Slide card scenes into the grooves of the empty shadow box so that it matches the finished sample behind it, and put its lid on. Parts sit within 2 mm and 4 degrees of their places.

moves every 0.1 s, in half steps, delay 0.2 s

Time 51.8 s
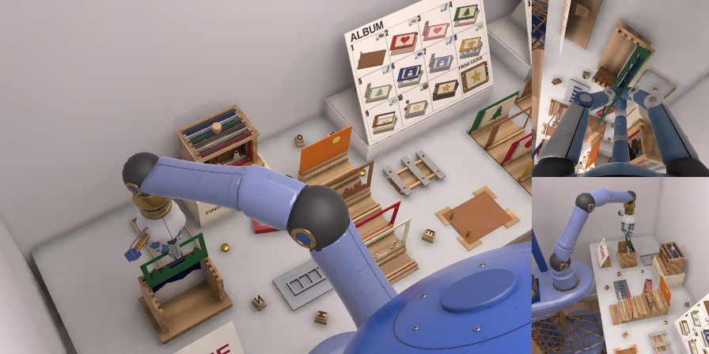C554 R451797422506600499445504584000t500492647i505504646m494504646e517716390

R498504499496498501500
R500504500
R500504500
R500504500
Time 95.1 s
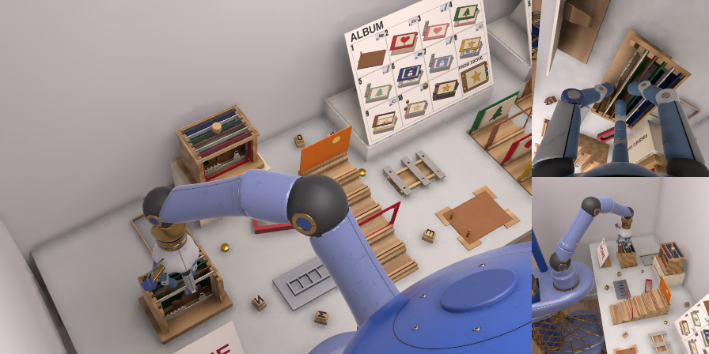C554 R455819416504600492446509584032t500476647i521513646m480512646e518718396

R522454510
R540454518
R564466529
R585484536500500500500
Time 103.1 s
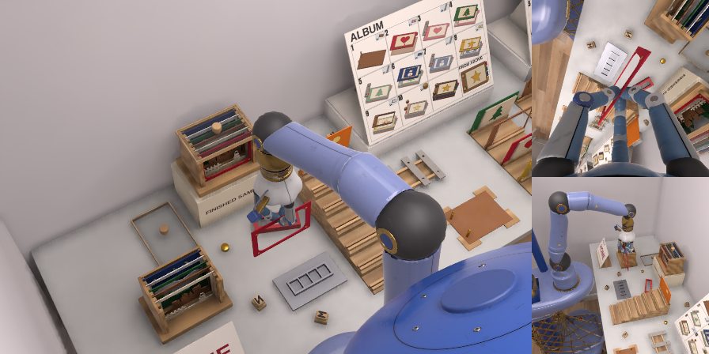C554 R500788433506600497446506584000t500491647i506503645m494503646e548702378

R409500457i486492490m514492490
R405500456500498500500
R405500456e458518534
R407500456500500500500t500513493
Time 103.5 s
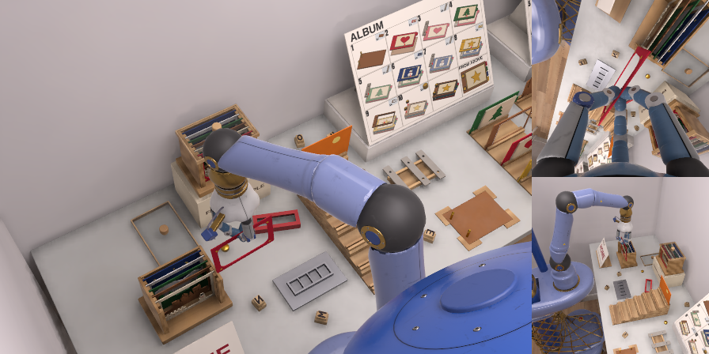C554 R481788424507600497446506584000t500492646i505504645m494504645e540705383

R413500458
R422510462
R438526472
R459536483
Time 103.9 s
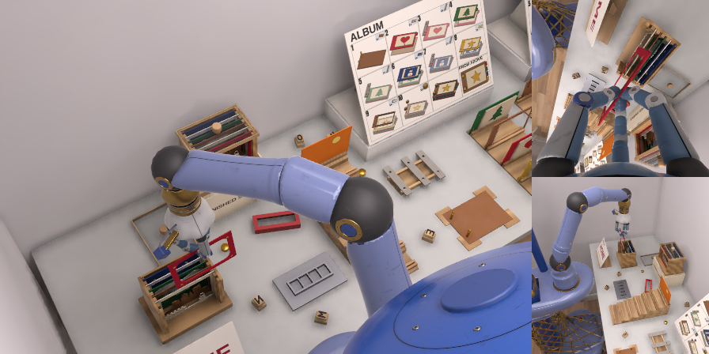C554 R462789415508600497446506584000t500492646i505504645m494504645e530709389

R480538491
R495532496
R501522498
R500512500
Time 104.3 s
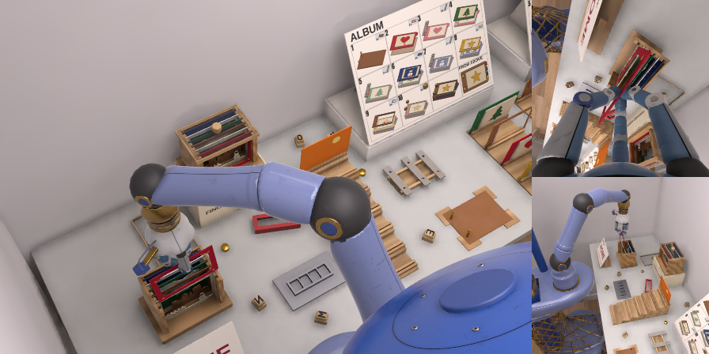C554 R456796413508600497446506584000t500492646i505504645m494504645e525712391

hold
hold
R502498501
R502500501
R502502501497500501500
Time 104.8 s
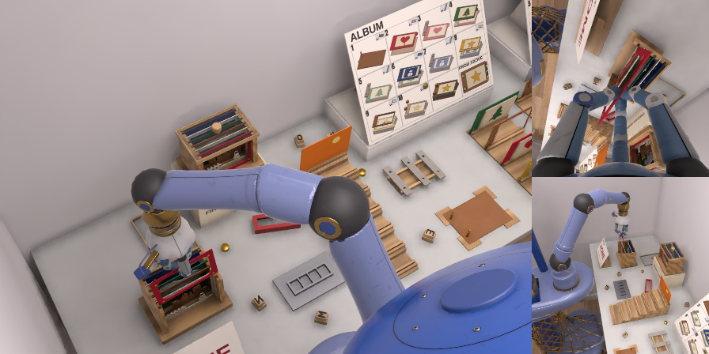C554 R456798413507600497446506584000t500492646i505504645m494504645e525712391

hold
R499502502497498501500
hold
R500502500498500499500
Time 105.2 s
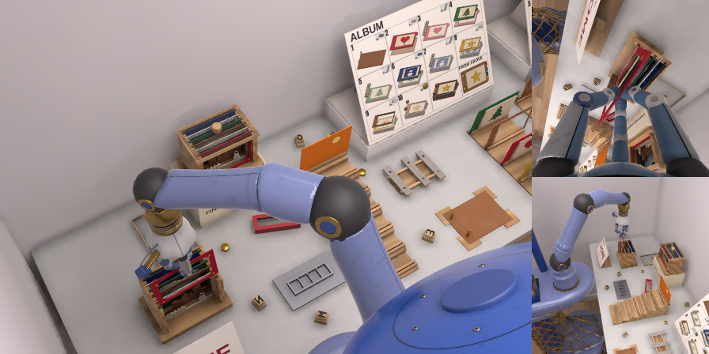C554 R457798413507600496445507584000t500492646i505504645m494504645e525712392

R502502501498500499500
hold
R500504500
R500504500
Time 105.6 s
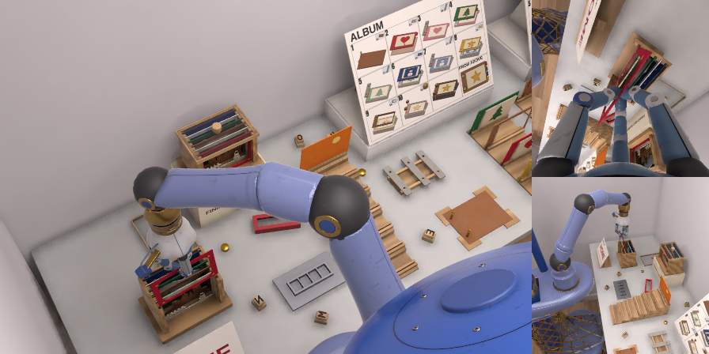C554 R457799413507600495445508583000t500492646i505504645m494504645e525713392

R500504500
R502504501
R500504500
R498502499
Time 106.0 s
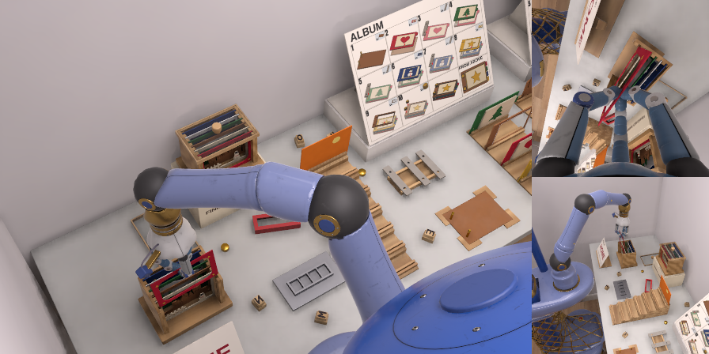C554 R457799413507600495445508583000t500492646i505504645m494504645e525713392

R497502497
R497502497
R497502497
R498502499
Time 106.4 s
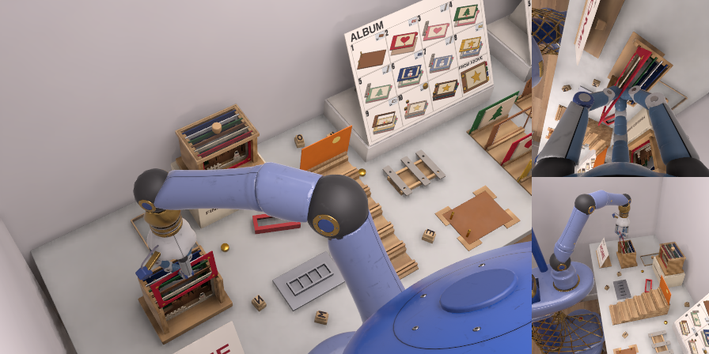C554 R456800413507600495445508583000t500492646i505504645m494504645e525713393

R500504500499500502500
hold
R502504501
R502504501
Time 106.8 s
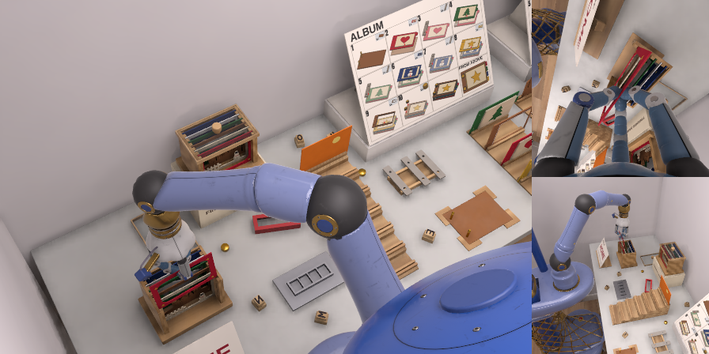C554 R456801412506600495445508583000t500492646i505504645m494504645e525713393

R501506503497500501500
R503508503497500503500
R505510504497500503500
R506510502499500504500
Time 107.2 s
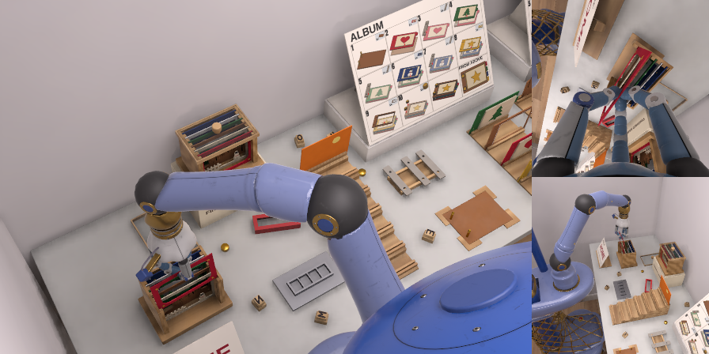C554 R456802413505600494445508583000t500492646i505504645m494504645e525713393

R505510504499500504500
R503510503499500504500
R504510501497500503500
R502510501
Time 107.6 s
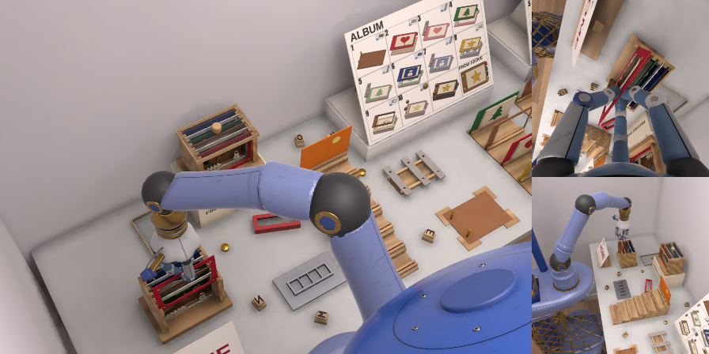C554 R457804413503600492445508583000t500492646i505504645m494504645e526713394

R502510501
R500512500
R500512500
R501512498
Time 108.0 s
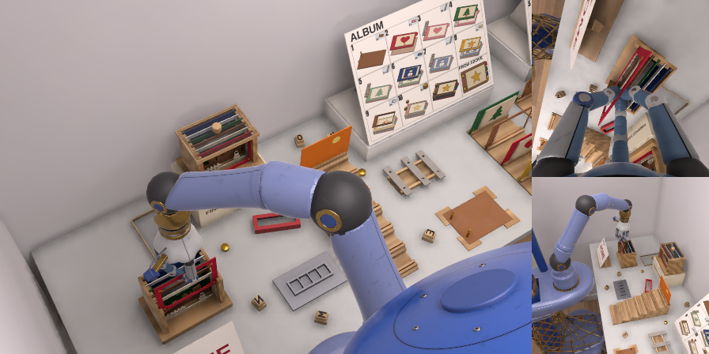C554 R457807414502600491444508583000t500492646i505504645m494504645e526713395

R501512498
R500512500
R499510502
R500510500
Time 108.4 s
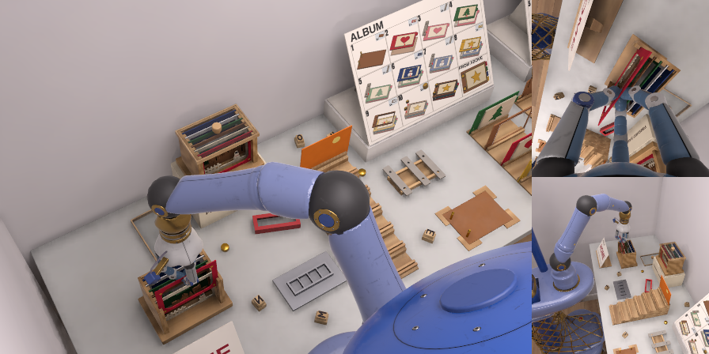C554 R457809413502600491444508583000t500492646i505504645m494504645e525714395

R500510500
R500510500
R500510500
R500512500
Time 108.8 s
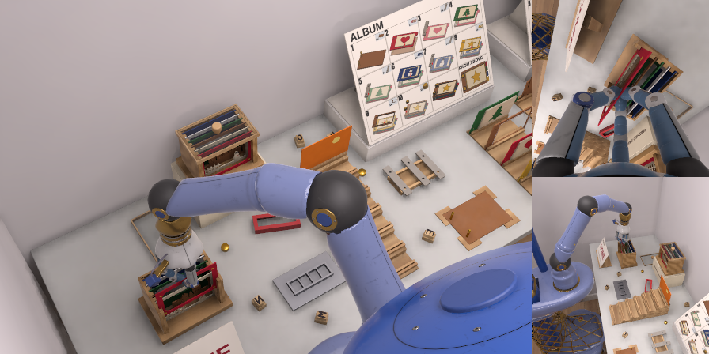C554 R457812413502600491444508583000t500492646i505504645m494504645e525715396

R502512501
R502510501
R500510500
R500510500
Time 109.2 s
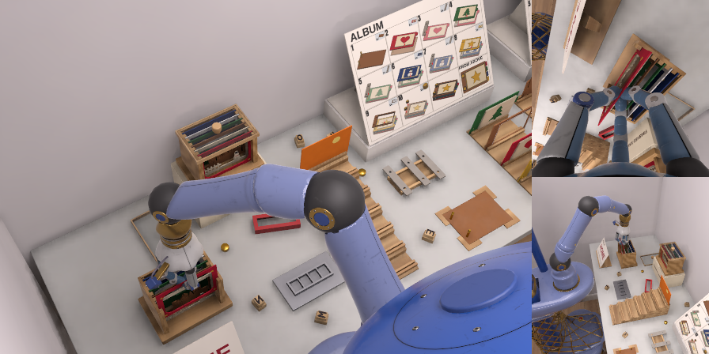C554 R457814413502600491444508583000t500492646i505504645m494504645e524715397

R500510500
R499510502
R499512502
R500512500
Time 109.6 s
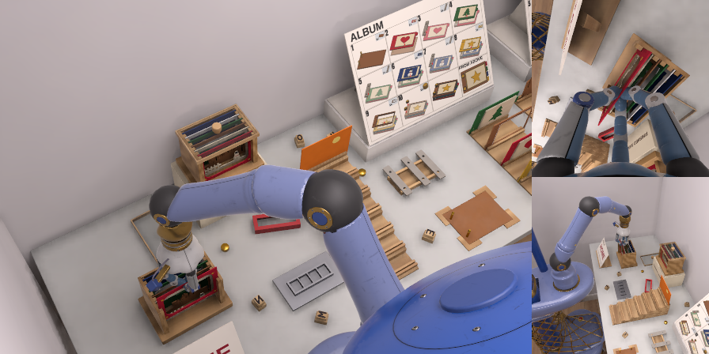C554 R457817413502600491444508583000t500492646i505504645m494504645e523716397

R501510498
R501510498
R501510498
R500508500
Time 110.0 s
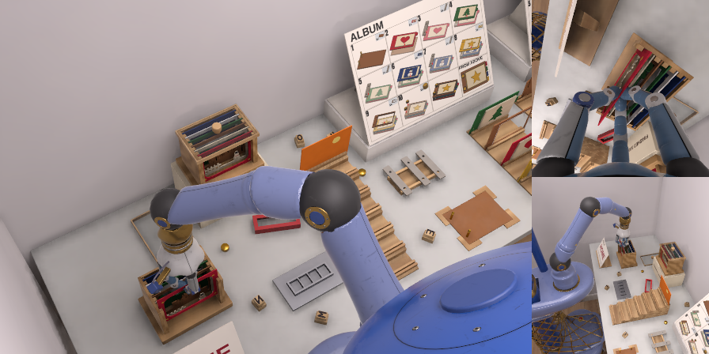C554 R457819413502600491444508583000t500491646i505504645m494504645e522717398

R502506501
hold
hold
R500500500t500511494i488492492m512493492
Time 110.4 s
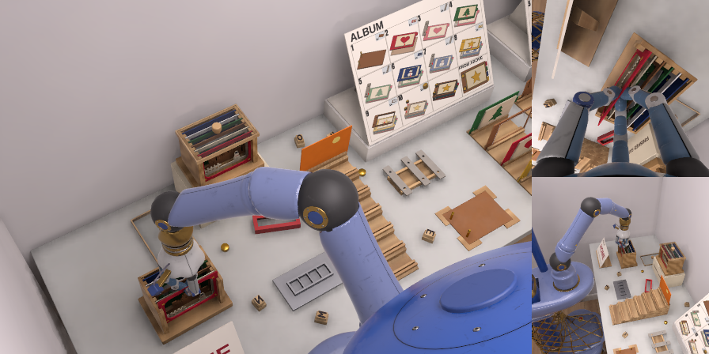C554 R457821413502600491444508583000t500492646i505504645m494504645e522717398

Rt500505498i495497497m505497497
Rt500499500i501500500m499500500
Rt500499500i501500500m499500500
Rt500498500i501501500m499501500
Rt500498499i502501499m498501499
Rt500496500i504502500m496502500
Rt500493499i507503500m494503500
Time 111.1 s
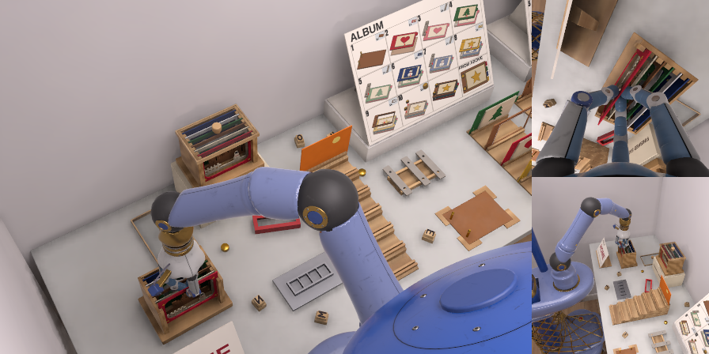C554 R457821413502600491444508583004t500489647i507506646m492506646e522717398

Ri507503501m494503501
Rt500497500m495502501
Ri503501501
hold
